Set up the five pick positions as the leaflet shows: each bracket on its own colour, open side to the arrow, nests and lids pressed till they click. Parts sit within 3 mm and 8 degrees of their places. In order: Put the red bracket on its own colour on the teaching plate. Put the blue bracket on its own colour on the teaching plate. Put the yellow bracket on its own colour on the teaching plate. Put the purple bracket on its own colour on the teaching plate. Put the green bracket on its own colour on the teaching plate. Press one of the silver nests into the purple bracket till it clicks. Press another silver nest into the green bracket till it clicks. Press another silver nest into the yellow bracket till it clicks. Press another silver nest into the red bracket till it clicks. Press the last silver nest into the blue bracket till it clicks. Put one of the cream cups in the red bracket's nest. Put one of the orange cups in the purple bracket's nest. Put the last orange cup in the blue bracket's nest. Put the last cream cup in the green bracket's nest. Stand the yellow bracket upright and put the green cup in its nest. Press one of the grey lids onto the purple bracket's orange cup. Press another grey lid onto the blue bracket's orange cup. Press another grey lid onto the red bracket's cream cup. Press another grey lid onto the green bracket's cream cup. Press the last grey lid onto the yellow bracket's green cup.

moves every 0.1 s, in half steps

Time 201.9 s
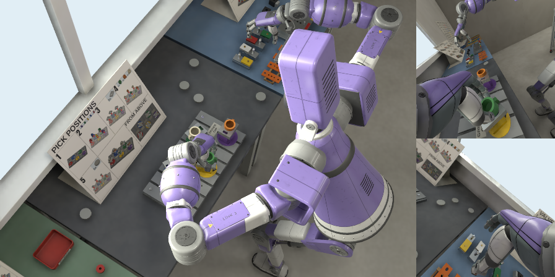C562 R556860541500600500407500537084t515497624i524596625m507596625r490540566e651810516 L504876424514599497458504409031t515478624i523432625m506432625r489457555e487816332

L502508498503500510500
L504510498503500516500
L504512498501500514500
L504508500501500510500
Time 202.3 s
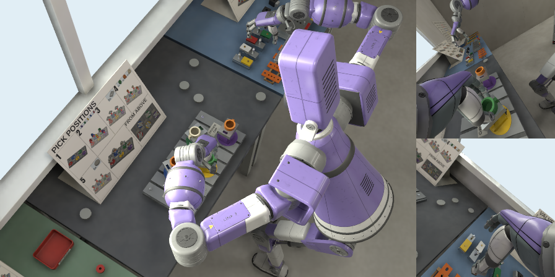C562 R556860541500600500407500537084t515497624i524596625m507596625r490540566e651810516 L504878424505600499458501409031t515478624i524432625m506432625r489457555e488816331

L502506498
L500504498
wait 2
L498502500t501482496i498509498m501508498
Lt499500500i500501500m500501500
L498500500t500501500i500499500m500499500
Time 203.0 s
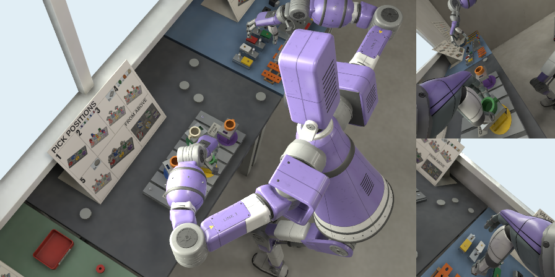C562 R556860541500600500407500537084t515497624i524596625m507596625r490540566e651810516 L505878424503600500458501409032t515479624i524432626m506431625r489457555e488816331

Lt500501500i500499500m500499500
Lt500501500i500498500m500498500
L500498500t500502500i499498500m500498500
L502496500t500507500i499491500m500491500r500502504
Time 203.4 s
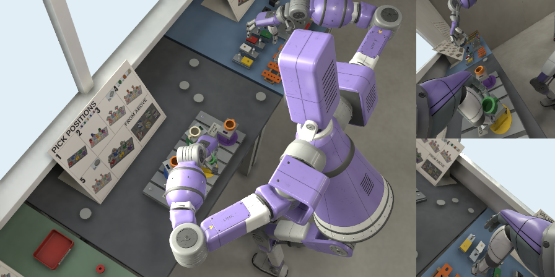C562 R556860541500600500407500537084t515497624i524596625m507596625r490540566e651810516 L504878424503600499458501409038t515481624i524428626m506428625r489457555e488816331

L502492500t500508500i499488499m500489500r501503506
L500484500t500505500i500492500m500492500r501502507
L500476506500498500500m500497500r500501506
L497472526502490500500r500500504
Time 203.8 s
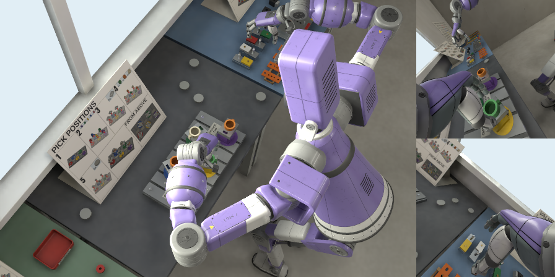C562 R556860541500600500407500537084t515497624i524596625m507596625r490540566e651810516 L504874425503600500459501409054t515488624i523418626m506419625r490460564e488815331

L493472552500480500500r500500503
L490480584500468500500
L488492610500458502500
L486500619500454502500e464486612
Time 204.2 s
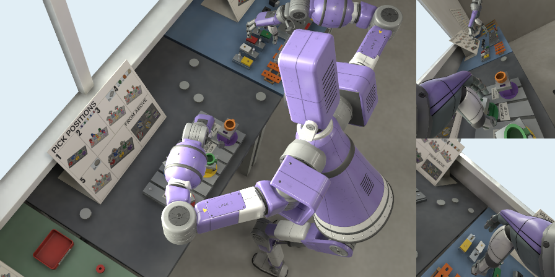C562 R556860541500600500407500537084t515497624i524596625m507596625r490540566e651810516 L502871444502600500483500401054t515488624i523419626m506419625r490460566e482813345

L484504615502456502500
R500500500 L486504615502454502500
L488504618500454502500
L488506622500454502500
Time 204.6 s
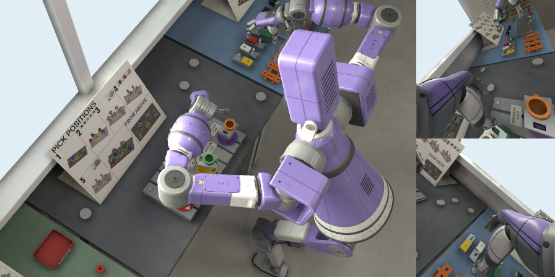C562 R555860541500600500407500537084t515497624i524596625m507596625r490540566e651810516 L500871466502600500513499401054t515488624i523419626m506419625r490460566e478813371

L488508618502454502500e514508621
L490510616502454502500e526508623
L488516612500456504500e536512618
Re500506500 L489538596500464502500e539526600
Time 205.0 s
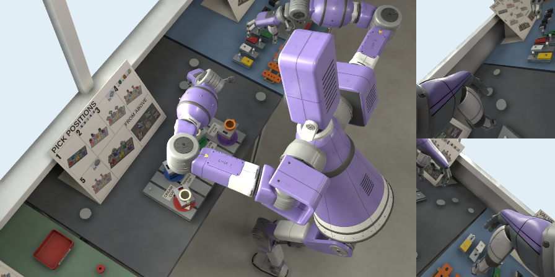C562 R556860541500600500407500537084t515497624i524596625m507596625r490540566e651810516 L497874493501600500547499412054t515488624i523419626m506419625r490460566e483815397

L488558569502474502500
L492566536502484502500
L495560510
L496546498
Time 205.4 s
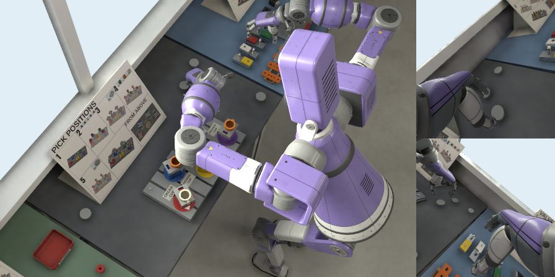C562 R555860541500600500407500537084t515497624i524596625m507596625r490540566e651811516 L496887500501600500556500417054t515488624i523419626m506419625r490460566e489823408

L498532498
L498518500
L498510500
hold
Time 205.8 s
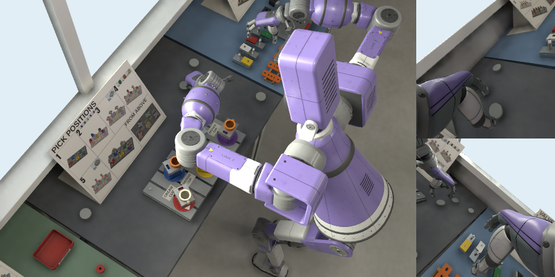C562 R555860541500600500407500537084t515497624i524596625m507596625r490540566e651811516 L495890500501600501555500417054t515488624i523419626m506419625r490460566e489825408

L500502500
hold
hold
L500510500
L502522500498500502500
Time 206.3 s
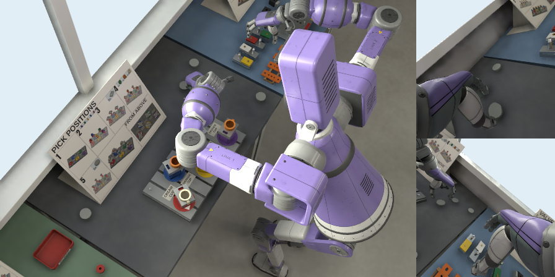C562 R555860541500600500407500537084t515497624i524596625m507596625r490540566e651811516 L495892500500600500555500417054t515488624i523419626m506419625r490460566e489826408

L500534502e508512508
L498540502e508516506
L498536500e506518504
L498526500
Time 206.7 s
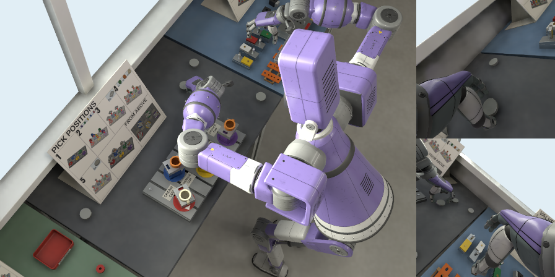C562 R555860541500600500407500537084t515497624i524596625m507596625r490540566e651811516 L495899500500600500555500417054t515488624i523419626m506419625r490460566e491829409

L498514500
L500508500
hold
hold
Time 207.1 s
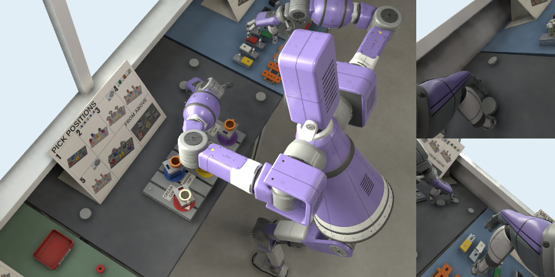C562 R555860541500600500407500537084t515497624i524596625m507596625r490540566e651811516 L495901500500600500555500417054t515488624i523419626m506419625r490460566e491831409

hold
L500500500t500495500i500505500m500505500
L500502500
Lt500495500i500505500m500505500
Lt500496500i500506500m500505500
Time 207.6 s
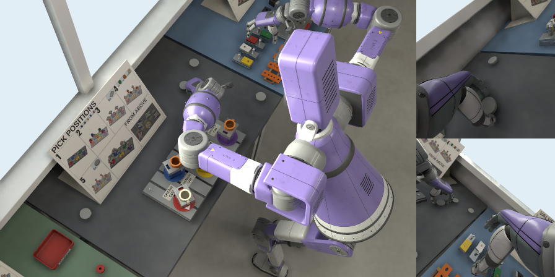C562 R555860541500600500407500537084t515497624i524596625m507596625r490540566e651811516 L495901500500600500555500417043t515483625i523424626m506424625r490460566e491831409

Lt500496500i500506500m500505500
Lt500496500i500507500m500505500
Lt500496500i500507500m500505500
Lt500501500i500502499m500505500
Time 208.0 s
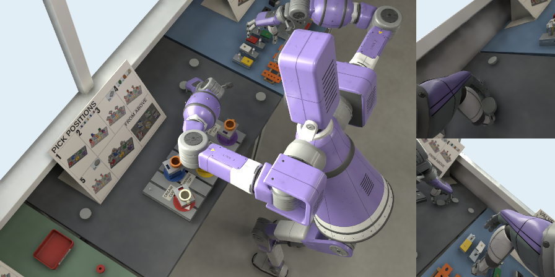C562 R555860541500600500407500537084t515497624i524596625m507596625r490540566e651811516 L495901500500600500555500417035t515480625i524430626m506430625r490460566e491831409

Lm500505500
Lt500492499i500506499m500502499
Lt502477495i499512497m500506497r500500498
Lt502471493i499515497m500509496r500500497
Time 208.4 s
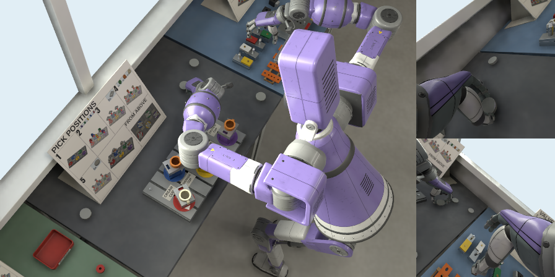C562 R555860541500600500407500537084t515497624i524596625m507596625r490540566e651811516 L495901500500600500555500417032t515479624i524432626m506432625r490459565e491831409

L500498500m500510496
L500490500t503473493i498515496m500511496r500500497
L500476500r500500497
L500458502i497515495
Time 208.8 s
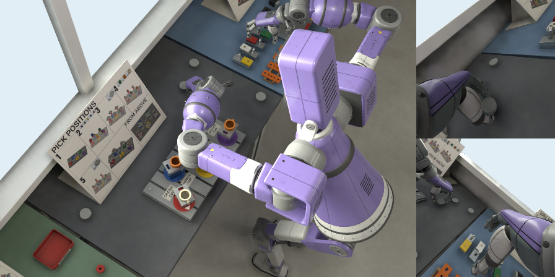C562 R555860541500600500407500537084t515497624i524596625m507596625r490540566e651811516 L495898500500600500555500417032t514479625i525432626m506432625r490459561e491830409

L498442500r500500497
L498426498e488454493
L502420494500498500500e488448491
L517424475500488500500t504472491i497516495r500499498e487452485
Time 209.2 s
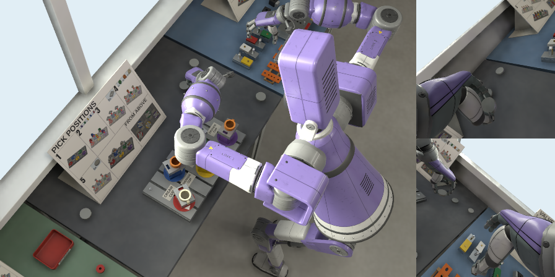C562 R555860541500600500407500537084t515497624i524596625m507596625r490540566e651811516 L495882499499600500557501418032t514479625i524432626m506432625r490459558e488821407

L535438450498478500500t505470491i497517495m499512496e485462477
L550452428498470500500t505468490i497518495r500499498e487470477
L558470419500466500500t505466488i497520494m499514495r500499499e491480482
L559478413500462500500t504465487m500514494r500499499e495486488
